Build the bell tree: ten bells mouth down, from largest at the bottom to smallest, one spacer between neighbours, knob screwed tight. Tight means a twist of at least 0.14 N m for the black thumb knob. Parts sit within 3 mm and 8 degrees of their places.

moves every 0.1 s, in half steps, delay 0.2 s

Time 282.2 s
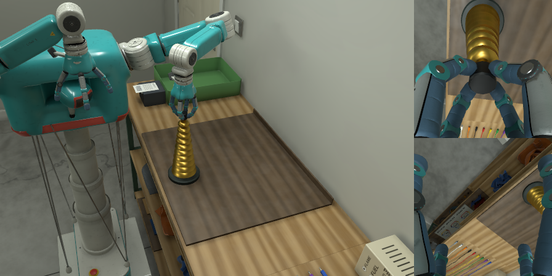C536 R416636481500600500594500535126t500427623i572500623m500572623r428500623e353614466 L485676520501600500525500597021t500517623i518500623m500483623r483500623e515621586

Lm502516491
Lm502516492
Lm502516492
Lt500492496i488500495m501513494r513500494
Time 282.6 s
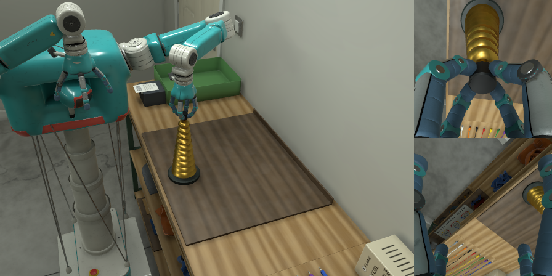C536 R416636481500600500594500535126t500427623i572500623m500572623r428500623e353614466 L485676520501600500525500597021t500517623i518500623m500483623r483500623e515621586

Lt500497499i496500498m500504498r505500498
Lt500501500i501500500m500499500r499500500
Lt500502500i502500500m500498500r498500500
Lt500503500i503500500m500497500r497500500
Lt500504500i504500500m500496500r497500500
Lt500504500i504500500m500495500r494500499
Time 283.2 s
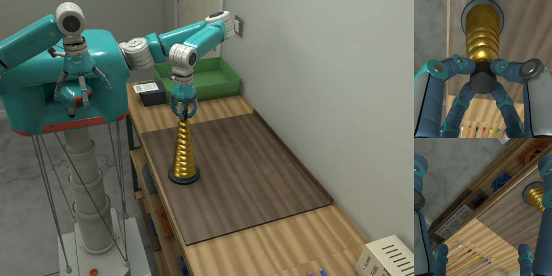C536 R416636481500600500594500535126t500427623i572500623m500572623r428500623e353614466 L485676520501600500525500597026t500520623i520500623m500481623r481500624e515621586

Lt500503500i503500500
Li502500500r497500500
Lt500501500
L499496502500492500500
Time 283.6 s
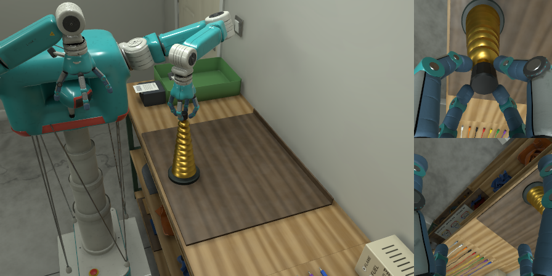C536 R416636481500600500594500535126t500427623i572500623m500572623r428500623e353614466 L485676520501600500525500597034t500524623i524500623m500476623r476500623e515621586

L498496501499454502500
L498494499499414502500
L500494500500394500500
L499494502500390500500
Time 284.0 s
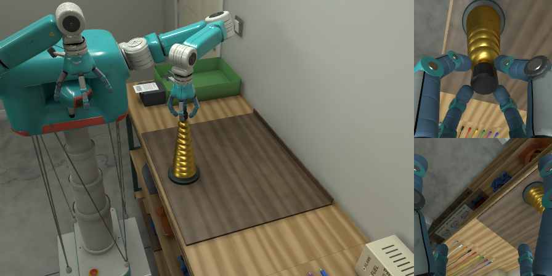C536 R416636481500600500594500535126t500427623i572500623m500572623r428500623e353614466 L485676520500600500502500600036t500525623i524500623m500475623r475500623e515621586

L499494504500390500500
L499496504500392500500
L499496502500392500500
L499496502500390500500
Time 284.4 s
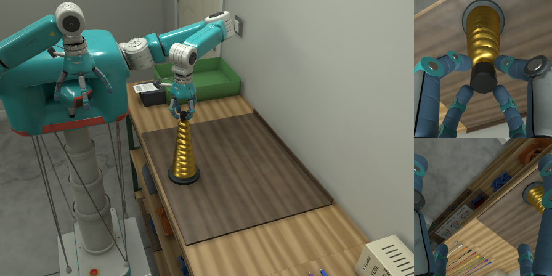C536 R416636481500600500594500535126t500427623i572500623m500572623r428500623e353614466 L485675520500600500429500570036t500525623i524500623m500475623r475500623e515622586

L499496502500390500500
L499498502500390500500e498494501
L499496502500392500500
L499496502498392499500
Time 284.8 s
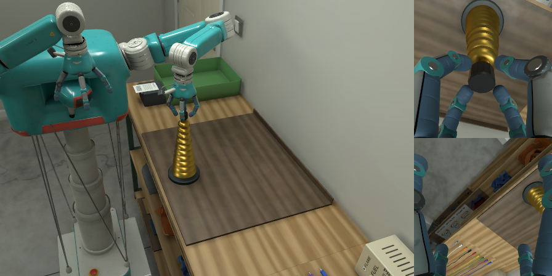C536 R416636481500600500594500535126t500427623i572500623m500572623r428500623e353614466 L485675520500600500400500496036t500525623i524500623m500475623r475500623e515622586

L499498502498390499500
L499498502500390500500
L500496500500390500500
L498496499500390500500
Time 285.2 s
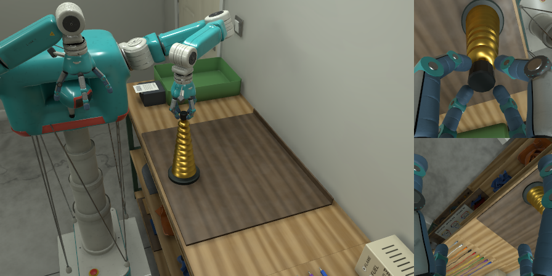C536 R416636481500600500594500535126t500427623i572500623m500572623r428500623e353614466 L485675520500600500435500424036t500525623i524500623m500475623r475500623e515621586

L499496502500392500500
L499496502500392500500
L499496502500390500500
L498496501500390500500e498492501
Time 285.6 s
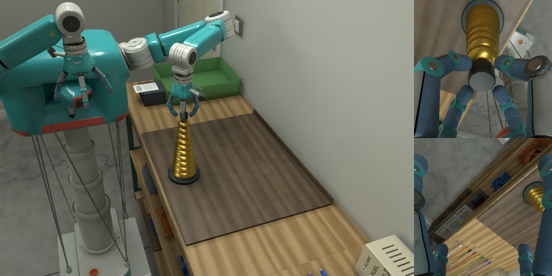C536 R416636481500600500594500535126t500427623i572500623m500572623r428500623e353614466 L485675520500600500510500401036t500525623i524500623m500475623r475500623e515621586

L499496502500390500500
L499496502498392499500
L499498502500392500500
L499498502500390500500
